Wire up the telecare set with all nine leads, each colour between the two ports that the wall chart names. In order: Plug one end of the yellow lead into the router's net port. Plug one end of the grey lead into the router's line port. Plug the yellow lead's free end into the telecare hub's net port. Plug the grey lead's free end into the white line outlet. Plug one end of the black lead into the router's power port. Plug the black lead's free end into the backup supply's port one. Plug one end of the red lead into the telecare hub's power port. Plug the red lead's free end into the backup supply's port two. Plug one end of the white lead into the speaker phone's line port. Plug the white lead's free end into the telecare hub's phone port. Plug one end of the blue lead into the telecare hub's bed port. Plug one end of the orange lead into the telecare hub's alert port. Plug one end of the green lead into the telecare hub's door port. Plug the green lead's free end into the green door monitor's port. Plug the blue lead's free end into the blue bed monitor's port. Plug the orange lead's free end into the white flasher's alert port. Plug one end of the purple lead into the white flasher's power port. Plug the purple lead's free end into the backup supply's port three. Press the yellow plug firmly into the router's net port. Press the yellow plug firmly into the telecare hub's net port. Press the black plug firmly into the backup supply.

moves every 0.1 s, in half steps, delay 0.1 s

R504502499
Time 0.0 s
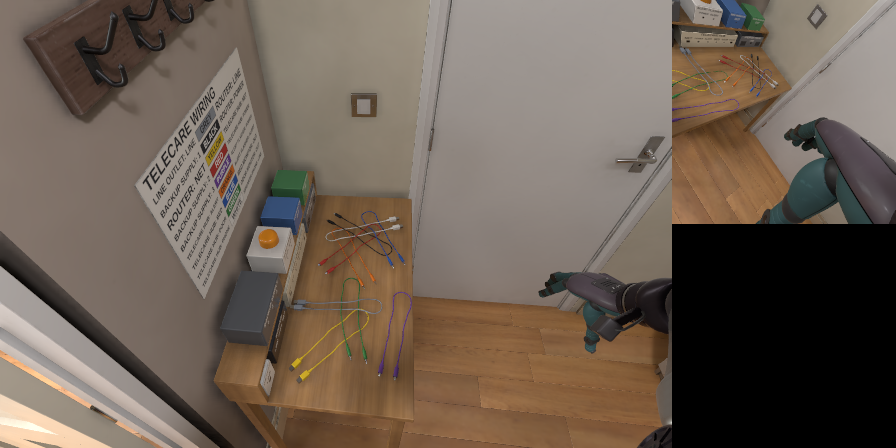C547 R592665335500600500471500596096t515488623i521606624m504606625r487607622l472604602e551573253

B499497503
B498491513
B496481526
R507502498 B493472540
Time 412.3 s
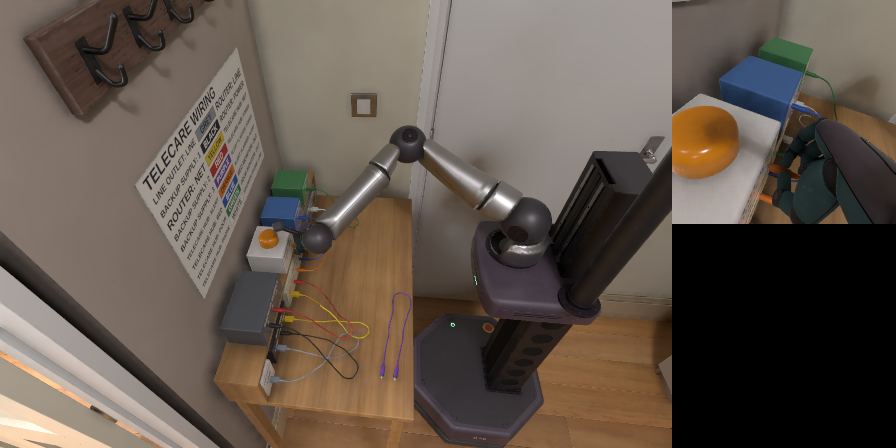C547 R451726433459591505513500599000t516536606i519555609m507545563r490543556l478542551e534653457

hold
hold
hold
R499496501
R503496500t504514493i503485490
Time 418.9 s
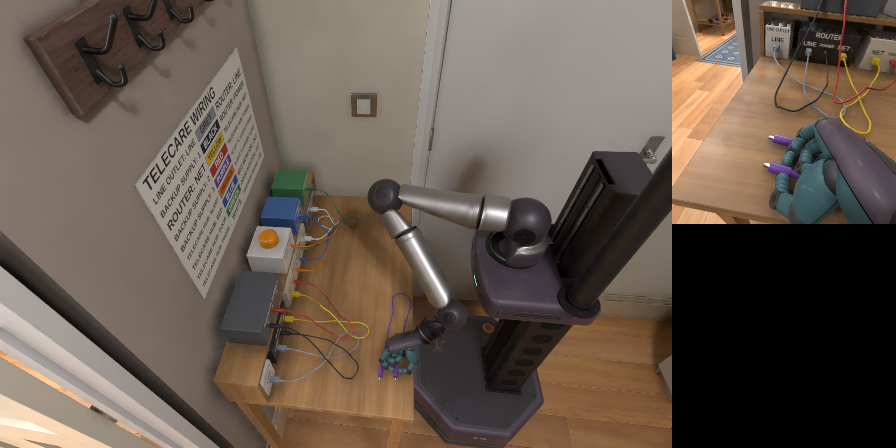C547 R521765350486586450404500528001t518534605i519557607m506544572r490540564l479539558e518679436

Rm500500497r500500497l501501497
Rm500500497
Rt501507497m500500497r500500497l500500498
Rm500500497l500500498
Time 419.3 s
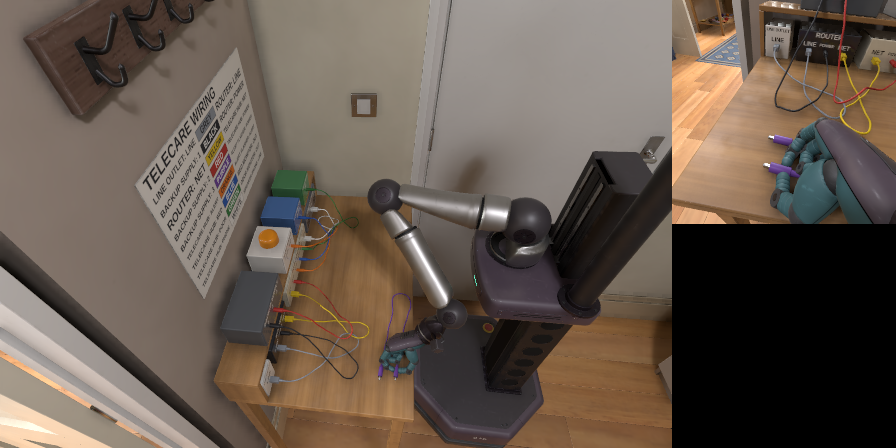C547 R521765350486586450404500528000t518535606i519556607m506544569r490540561l479540555e518679436

hold
R501490504t501510495i502490495m500500497r500501498l500501498e503498511
R496476510t501511494i502489494r500501498
R485456527500508500500t501512494i502488494m500501498
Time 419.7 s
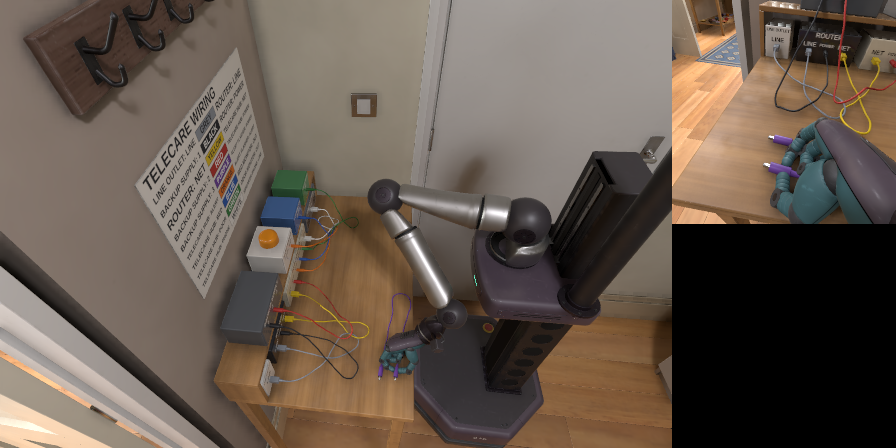C547 R521765350486586450404500528000t518535606i519556607m506544565r490540559l479540553e519679436

R470440546501524501500t501509496i502492496m500501498r500501498l500501499
R457436567503542500500t500506497i500494497
R448438580504556499500t501506497r500501499l500501499
R441444587504562499500t501507497i500493496r499502499e521470545
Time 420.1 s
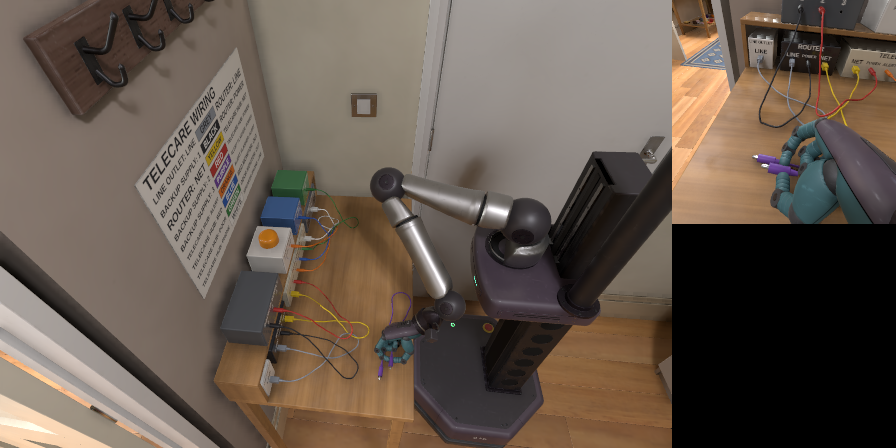C547 R516757356480586453408500538001t517535606i520556608m506545563r490542556l478542551e521673442

R438448590503564497500t501508496i501492495e523476545
R437450592503564497500t502509495i502491495e525480541
R435452590503564497500t501511495i502490494e523480536
R434454589503562497500t501512494i502489493e523484534
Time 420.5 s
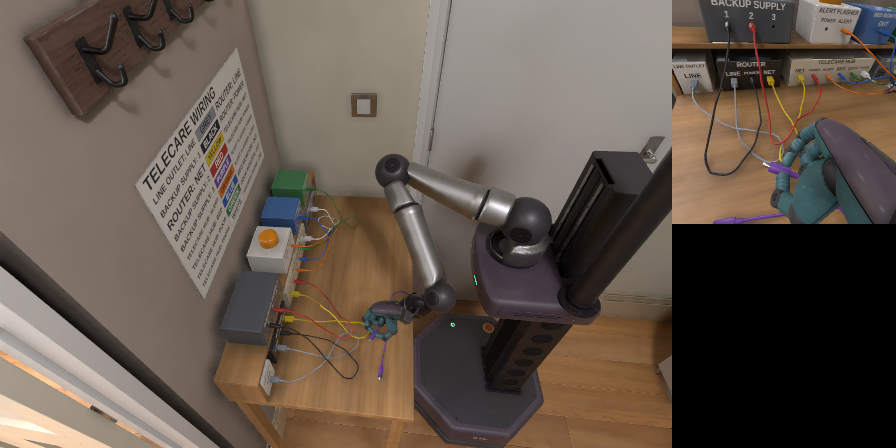C547 R505748372467587464427500569000t518535606i519556608m506545562r489543555l478542551e525668449

R429456588503562497500i502488493e520484531
R429456588504560496500t501511494i502489493e519484527
R429454588504558496500t501507497i500492496e517478522
R429450585501556496500t501505498i500494497e517448508
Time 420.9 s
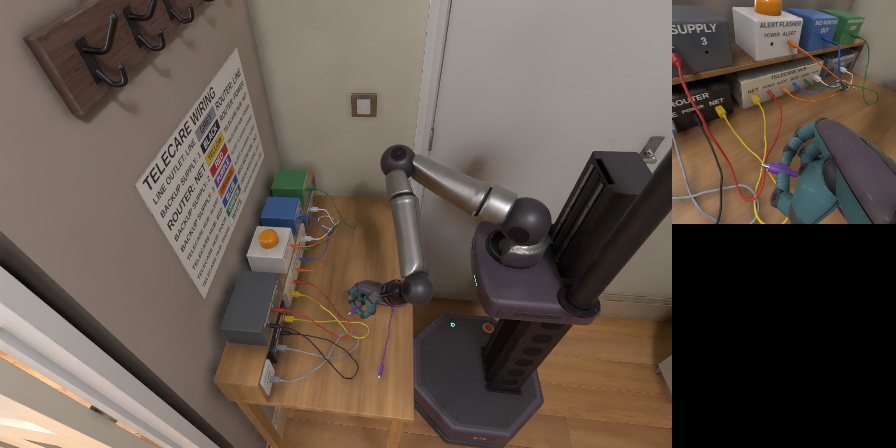C547 R493741387458588479456500590000t518535606i520556608m506545562r489543555l478542551e529665455

R429442582500552497500i500494497
R429436576500550497500e515430493
R431430572500546497500t501506497e515434490
R429434571501544499500
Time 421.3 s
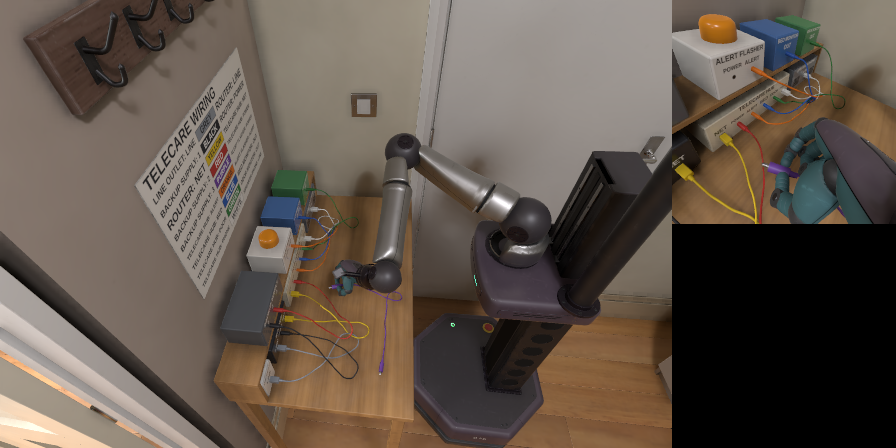C547 R481732402456590493486501599001t518535606i519556608m506545562r489543555l478542551e532656456

R424444571501542499500
R418470568501536499500e495472476
R411496564e488488475
R417518551500510500500i501494496
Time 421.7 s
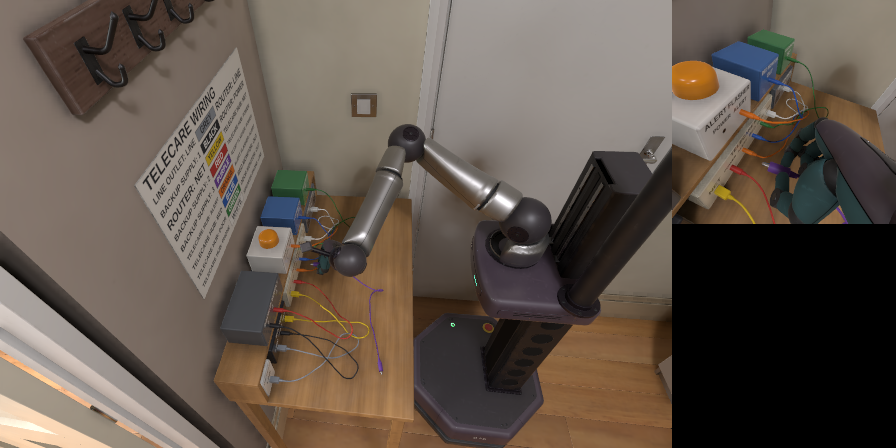C547 R468723414457590505511500599001t518535606i519556608m506545562r489543555l478542551e533649454

R433526535t501508496i501493495
R457524519t501509496i501491495
R479514507t501510495i501490494
Rt501506497i501494496
